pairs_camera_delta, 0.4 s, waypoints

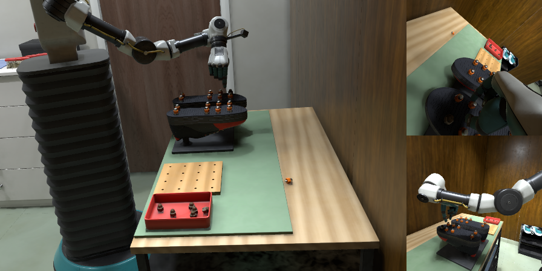R 83 -202 1600, 9 92 38, -8 39 -92, 13, tips 12 27 124, 16 66 125, 7 43 68, -10 41 59, -22 41 54. Base. Camera 1439, -9 -92 -38

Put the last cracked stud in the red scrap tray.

position x=+22 y=-14 z=+21 rotation rx=+0.3 ry=+4.5 rz=+2.2 grip=-1 thumb thumb_x=+2 thumb_y=+0 thumb_z=+0 index index_x=-1 index_y=+0 index_z=+0 middle middle_x=-1 middle_y=+0 middle_z=+5 ring ring_x=+0 ring_y=-1 ring_z=+5 little little_x=+0 little_y=-1 little_z=+4 | base forward=+0 left=+0 turn_left=+0.0
